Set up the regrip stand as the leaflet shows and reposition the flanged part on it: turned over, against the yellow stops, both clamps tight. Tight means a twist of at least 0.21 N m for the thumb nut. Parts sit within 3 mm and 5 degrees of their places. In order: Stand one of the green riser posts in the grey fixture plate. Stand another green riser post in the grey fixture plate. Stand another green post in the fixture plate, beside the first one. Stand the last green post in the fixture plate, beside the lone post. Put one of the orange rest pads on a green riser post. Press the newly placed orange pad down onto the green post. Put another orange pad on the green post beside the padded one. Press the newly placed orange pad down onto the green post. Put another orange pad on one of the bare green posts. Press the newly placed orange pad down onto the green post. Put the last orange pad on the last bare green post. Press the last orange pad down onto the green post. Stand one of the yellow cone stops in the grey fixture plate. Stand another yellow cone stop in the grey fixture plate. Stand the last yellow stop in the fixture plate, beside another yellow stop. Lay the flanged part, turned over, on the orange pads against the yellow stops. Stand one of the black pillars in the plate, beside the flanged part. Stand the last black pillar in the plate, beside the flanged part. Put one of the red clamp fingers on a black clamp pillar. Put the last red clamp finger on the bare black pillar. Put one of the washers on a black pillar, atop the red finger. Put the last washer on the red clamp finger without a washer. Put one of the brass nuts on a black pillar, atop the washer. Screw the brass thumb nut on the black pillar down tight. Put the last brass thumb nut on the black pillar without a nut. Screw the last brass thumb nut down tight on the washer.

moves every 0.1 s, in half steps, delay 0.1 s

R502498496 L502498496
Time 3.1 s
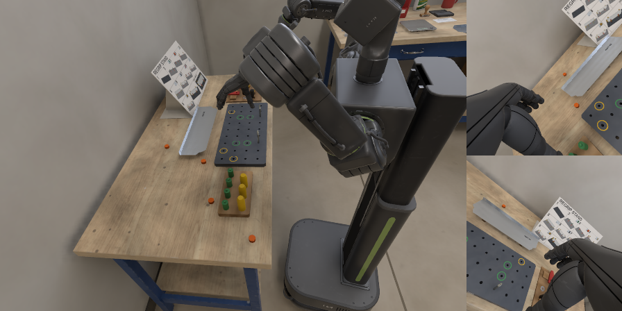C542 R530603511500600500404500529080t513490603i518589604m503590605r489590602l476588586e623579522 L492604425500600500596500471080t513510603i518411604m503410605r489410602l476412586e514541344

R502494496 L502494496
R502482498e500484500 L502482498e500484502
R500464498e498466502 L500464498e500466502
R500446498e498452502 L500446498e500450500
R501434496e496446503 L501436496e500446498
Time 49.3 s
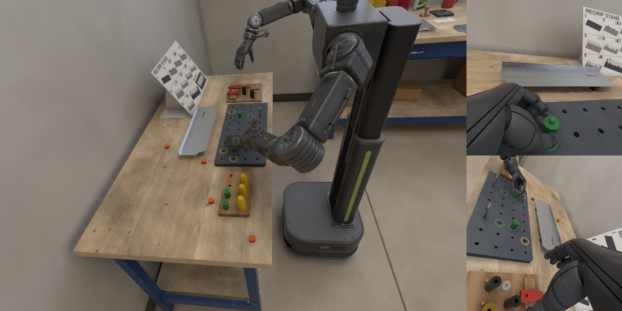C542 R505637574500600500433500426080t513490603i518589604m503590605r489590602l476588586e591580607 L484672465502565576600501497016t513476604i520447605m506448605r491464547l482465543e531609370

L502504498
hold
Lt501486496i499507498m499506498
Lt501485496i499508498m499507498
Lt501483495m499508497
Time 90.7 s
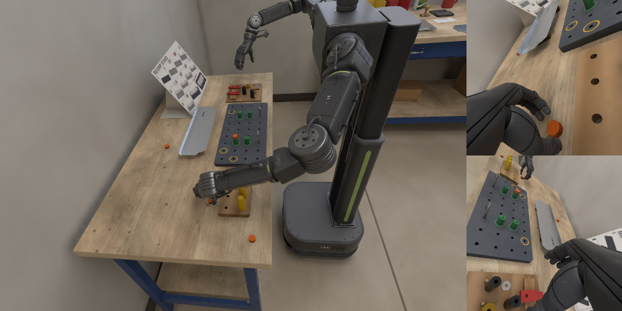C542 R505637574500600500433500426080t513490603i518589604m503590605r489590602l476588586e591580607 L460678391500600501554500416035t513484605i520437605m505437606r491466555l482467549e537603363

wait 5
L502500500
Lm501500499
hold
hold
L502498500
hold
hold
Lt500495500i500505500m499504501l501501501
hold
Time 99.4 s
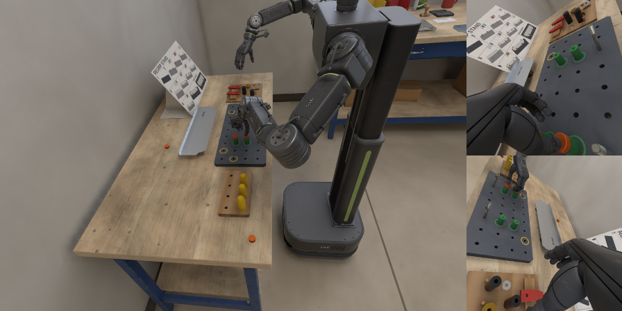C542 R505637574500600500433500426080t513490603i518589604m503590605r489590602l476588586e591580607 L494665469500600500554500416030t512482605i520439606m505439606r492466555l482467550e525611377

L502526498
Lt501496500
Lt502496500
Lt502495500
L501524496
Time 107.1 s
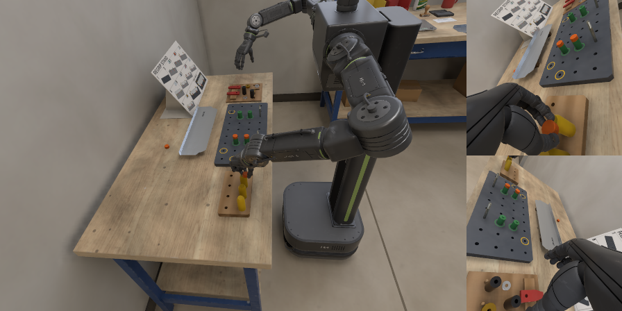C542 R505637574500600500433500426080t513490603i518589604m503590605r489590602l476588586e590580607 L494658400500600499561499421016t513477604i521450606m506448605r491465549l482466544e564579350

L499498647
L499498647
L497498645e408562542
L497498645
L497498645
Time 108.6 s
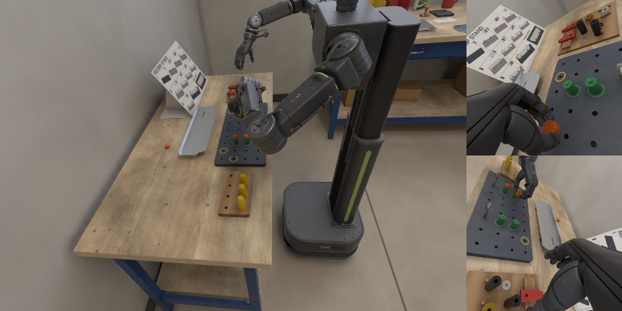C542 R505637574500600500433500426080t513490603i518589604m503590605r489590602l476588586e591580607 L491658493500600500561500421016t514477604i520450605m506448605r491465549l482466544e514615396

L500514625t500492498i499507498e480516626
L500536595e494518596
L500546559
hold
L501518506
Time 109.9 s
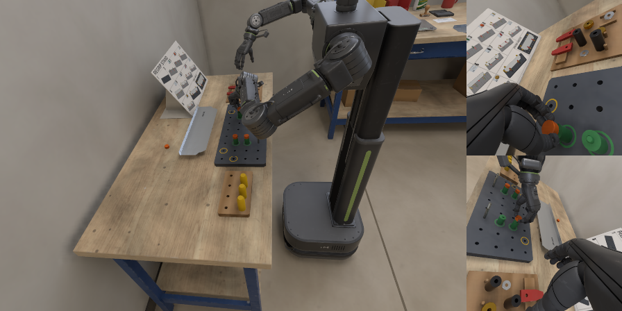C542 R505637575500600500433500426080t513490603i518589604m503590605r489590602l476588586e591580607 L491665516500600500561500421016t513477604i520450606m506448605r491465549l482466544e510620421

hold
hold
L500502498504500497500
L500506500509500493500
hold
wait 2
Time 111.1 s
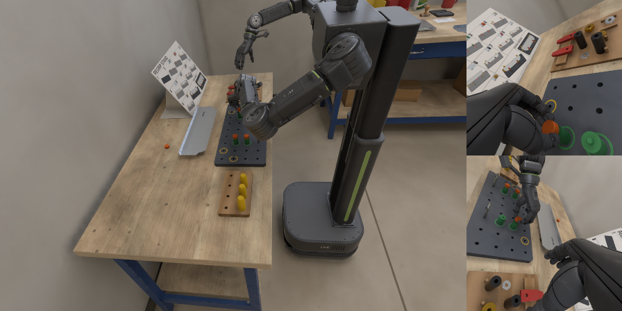C542 R505637575500600500433500426080t513490603i518589604m503590605r489590602l476588586e591580607 L491666516503600504561501421016t513477605i520450606m506448605r491465549l482466544e511621420

L500504498
L502506498
L502508498
L502508498
hold
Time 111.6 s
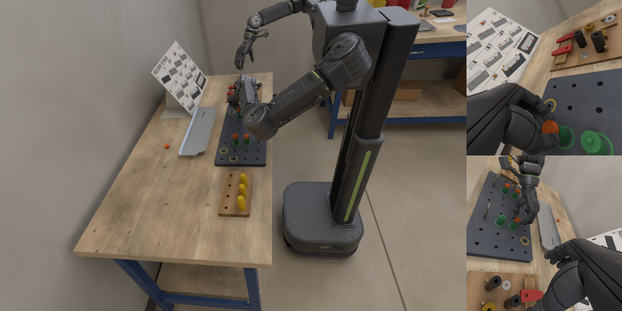C542 R505637574500600500433500426080t513490603i518589604m503590605r489590602l476588586e591580607 L491666516503600504561501421016t513477605i520450606m506448605r491465549l482466544e511622420

hold
hold
Lt502494499i499505499
Lt501498500i500502500m500501500
Lt500501500i500499500m500499500
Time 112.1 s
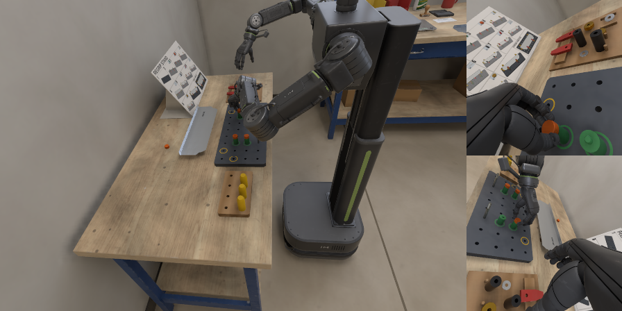C542 R505637574500600500433500426080t513490603i518589604m503590605r489590602l476588586e591580607 L491667516503600504561501421016t513477605i520450606m506448605r491465549l482466544e511622420

Lt500501500m500498500
Lt500502500i500498500m500497500
Lt500502500i500498500m500497500
Lt500505500i500493500m500494500r500500501l500500501
Lt500503499i499492499l500500502
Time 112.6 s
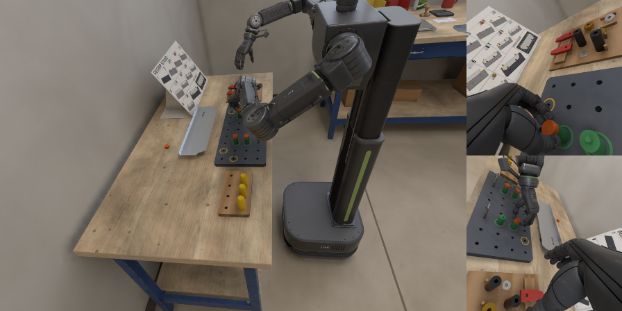C542 R505637574500600500433500426080t513490603i518589604m503590605r489590602l476588586e591580607 L491667516503600504561501421022t513480605i521447606m506444605r491465549l482466544e511622420

Lr500502503l500501503
Lr500502503l500500503
Lr500501503l500500501
Lt500499500r500501502l500500501
L502496498r500500502l500500501
L502484498496500503500
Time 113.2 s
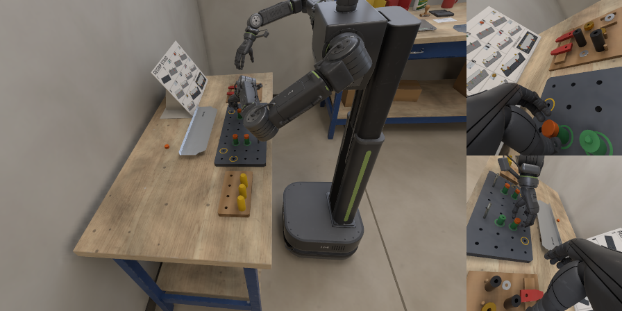C542 R505637574500600500433500426080t513490603i518589604m503590605r489590602l476588586e591580607 L491667516503600504561501421030t513483604i520440605m506440605r491467553l481466547e511622420

L500472500493500505500r500500502
L488474515493500505500l501500501
L476486529496500503500r500500501
L476502527
L486512516l500501501
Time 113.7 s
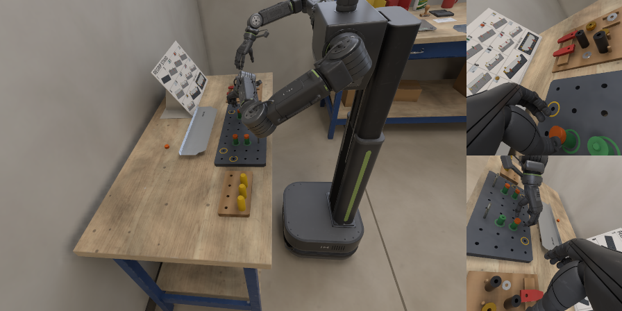C542 R505637574500600500433500426080t513490603i518589604m503590605r489590602l476588586e591580607 L489664518501600500561500421029t513482604i520439605m506440605r491467555l482466549e510620424

L496520503
L500524498
Lt499499500
L500522498
Lt500499501
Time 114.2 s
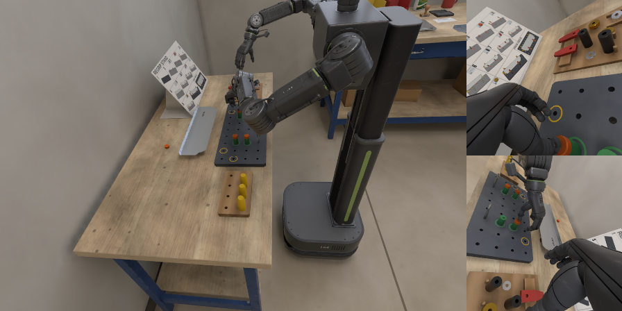C542 R506637574500600500433500426080t513490603i518589604m503590605r489590602l476588586e590580607 L487665520500600500561500421030t513483604i520439605m506440605r491467555l482467550e510620427

hold
hold
Lt501497501
L501510494t501500501i500497500m500497500
L501486496
L499456496t501501501
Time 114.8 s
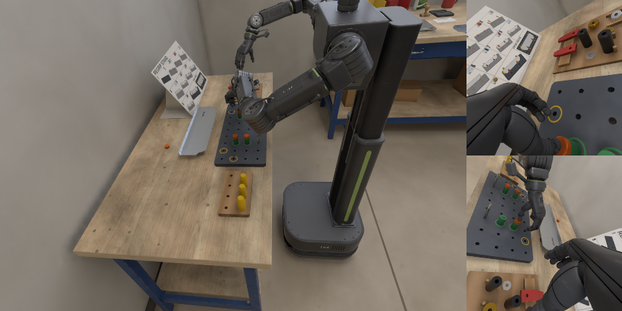C542 R506637574500600500433500426080t513490603i518589604m503590605r489590602l476588586e590581607 L487665521501600499561499421031t512483604i520439605m506439605r491467555l482467550e510620427

L500422498e481466493
L504406497t500501500e476456497
L506410497e476450499
L504434497e480456501
L500462498
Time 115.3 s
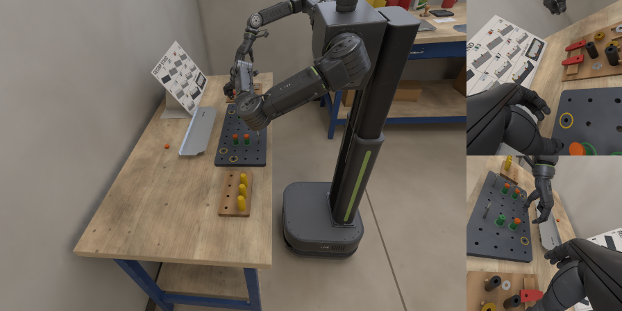C542 R505637574500600500433500426080t513490603i518589604m503590605r489590602l476588586e591580607 L487652520500600500561500421035t513484605i520437605m506437605r491467555l482467550e506614426

L500484498
hold
hold
hold
hold
B499504494
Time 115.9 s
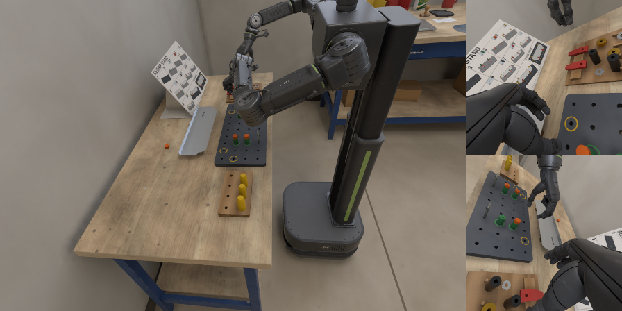C542 R505637574500600500433500426080t513490603i518589604m503590605r489590602l476588586e591580607 L487647520500600500561500421035t513485605i520437605m506437605r491467555l482467550e505610426

B497511482
B496520469
B494528458
B493534448
B492540439
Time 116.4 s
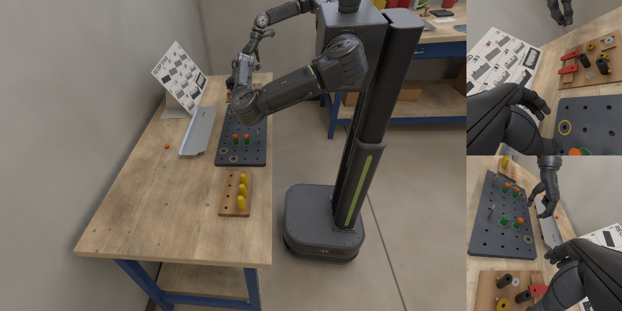C542 R512637575500600500428500431080t513490603i518589604m503590605r489590602l476588586e602580599 L490648522500600500556500417035t513485605i520437605m506437605r491467555l482467550e501610426

B492545432
B492548427
B492549424
B491550423
B491549425
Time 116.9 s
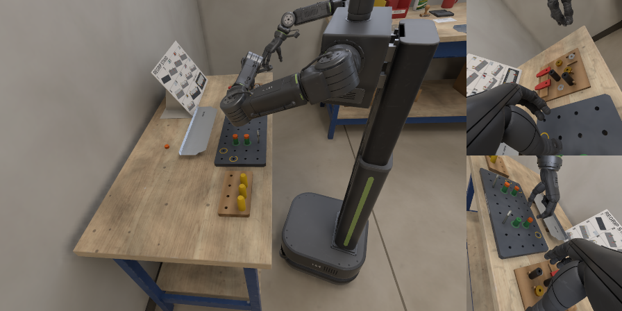C542 R542637568500600500412500453080t513490603i518589604m503590605r489590602l476588586e633580570 L507648523500600500531500405035t513485605i520437605m506437605r491467555l482467550e492610428

B492547429
B492543435
B493537443
B494531453
B495524463
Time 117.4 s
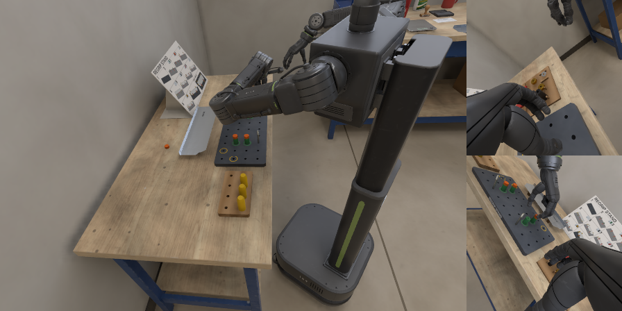C542 R565637556500600500403500475080t513490603i518589604m503590605r489590602l476588586e656580534 L520647521500600500508500400035t513485605i520437605m506437605r491467555l482467550e483610433

B496516475
B498507488
hold
hold
hold
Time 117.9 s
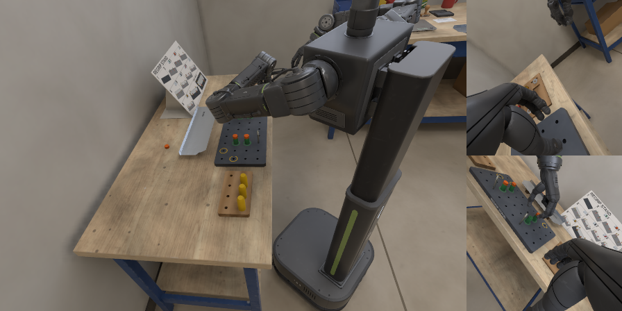C542 R574637549500600500401500485080t513490603i518589604m503590605r489590602l476588586e661580521 L526647519500600500498500400035t513485605i520437605m506437605r491467555l482467550e481610435

hold
hold
hold
hold
hold
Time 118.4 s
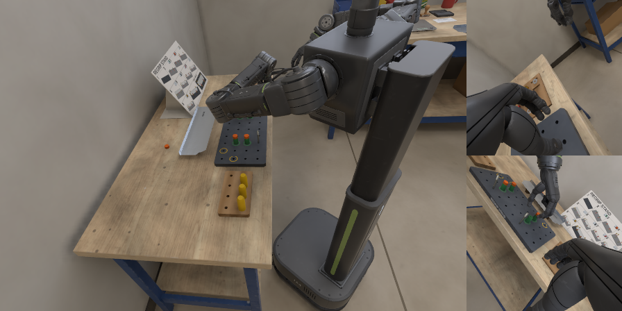C542 R574637549500600500401500485080t513490603i518589604m503590605r489590602l476588586e661580521 L526647519500600500498500400035t513485605i520437605m506437605r491467555l482467550e481610434

L468504486500494500500
L433510473500488500500
L398514461500482500500
L381518454500480500500
L371520451500478500500
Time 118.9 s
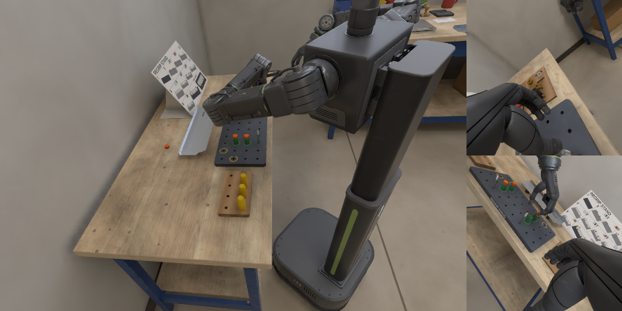C542 R574637550500600500401500485080t513490603i518589604m503590605r489590602l476588586e661580521 L518649516500600500503500400035t513485605i520437605m506437605r491467555l482467550e477611429

L370522449500476500500e458494420
L367520450500476500500
L368520448500476502500
L367520450500476502500
L368522448500476500500
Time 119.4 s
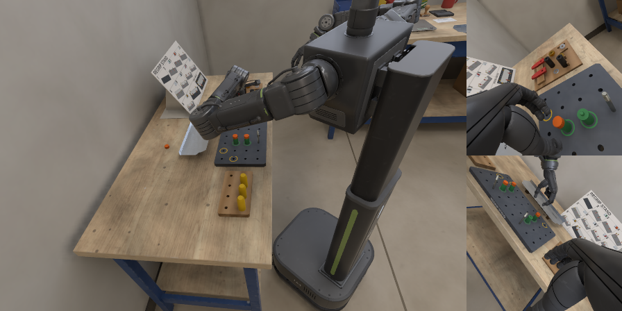C542 R574637550500600500401500485080t513490603i518589604m503590605r489590602l476588586e661580521 L494653508501600500517500402035t513485605i520437605m506437605r491467555l482467550e468610412

L368520448500476500500
L368520448500476500500
L367520450500478502500e486486452
L367520450500478502500e489486460
L367522450500476502500e490484466
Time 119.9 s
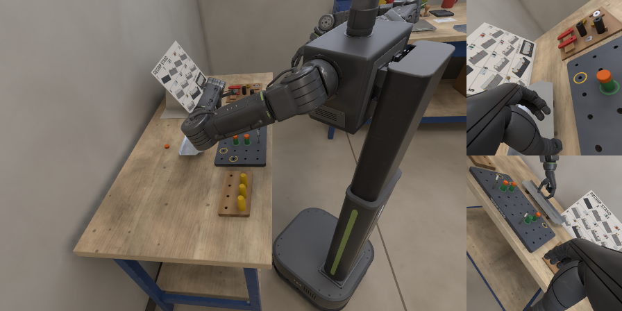C542 R574637550500600500401500485080t513490603i518589604m503590605r489590602l476588586e661580521 L464658497501600500535500406035t513485605i520437605m506437605r491467555l482467550e465609399

L367520450500476500500e495492473
L368520448500476500500e496494481
L368520448502476502500e497496490
L368520448502476502500
L367520450502476502500
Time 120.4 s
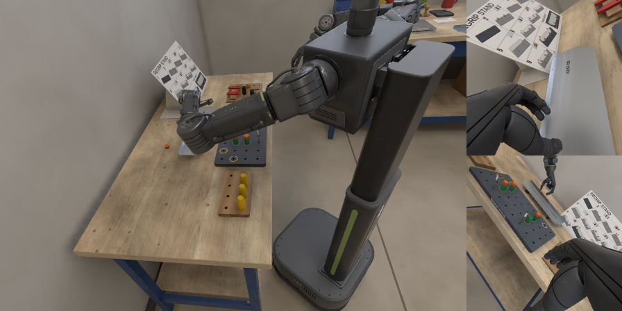C542 R574637550500600500401500485080t513490603i518589604m503590605r489590602l476588586e661580521 L439662488501600500548499413035t513485605i520437605m506437605r491467555l482467550e463607394

L367520450500476502500
L371522451500476502500
L389526457500478502500
L414530467500480502500
L446526479
